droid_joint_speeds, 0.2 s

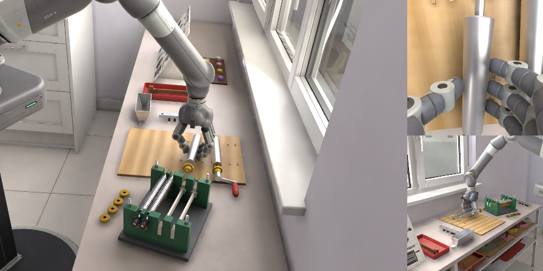R joints -45 56 3 85 -16 44 21, 493 458 56, 3 1 -100, 95 31 3, 26, tips 0 -25 175, 30 24 178, 0 24 178, -30 24 178. Torso joints 781. Base. Camera 961 -597 858, -32 78 -54, 89 44 10

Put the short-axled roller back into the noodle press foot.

[0.01, -0.12, 0.01, 0.04, -0.01, 0.12, -0.03, 0.93, 0.000, 0.000, 0.000, 0.000, 0.000, 0.000, 0.000, 0.000, 0.000, 0.000, 0.000, 0.000, 0.000, 0.000, 0.000, 0.00]
